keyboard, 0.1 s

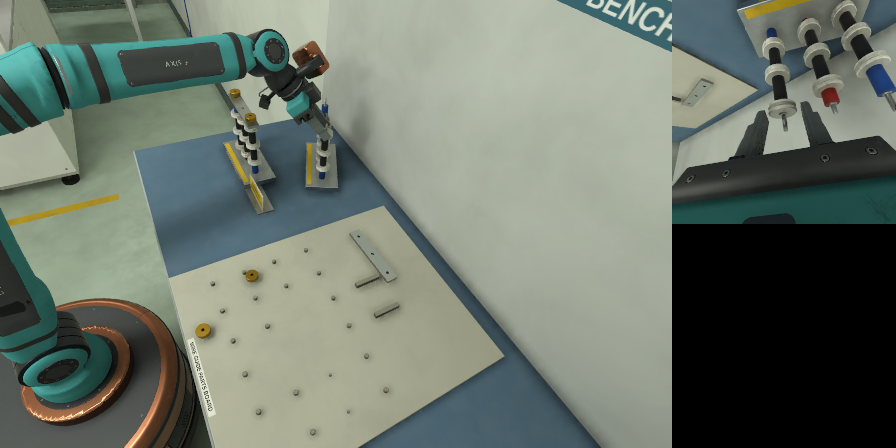R 23 522 763, 63 78 2, -4 1 100, 43. Base. Camera 701, 7 75 65, 100 -10 0

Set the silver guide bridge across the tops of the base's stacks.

> a7 r7 s6 e1 j1
